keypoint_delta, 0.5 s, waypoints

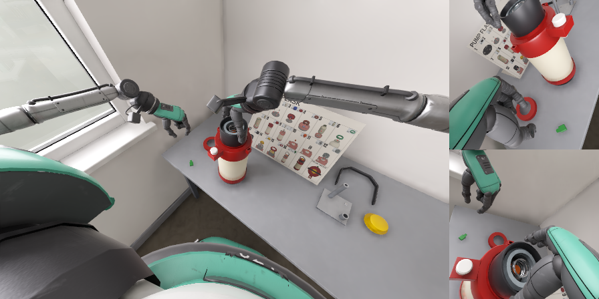R 17 333 355, -5 100 4, -38 -6 92, 96, tips 15 -15 121, 21 105 124, 4 109 124, -12 110 120, -28 105 102. L -184 423 412, 0 100 0, -97 0 -26, 17, tips 15 -25 124, 16 -69 125, 6 -44 74, -10 -40 66, -22 -39 60. Base. Head 19 48. Camera 1345, -2 79 62, 100 2 0

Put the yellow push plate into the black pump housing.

R500454500t500500500i500505497m500500500r500500500l499502499 L501500500504501500495501498t500500500i500500500m500500499r500500500l500500500 B500500500
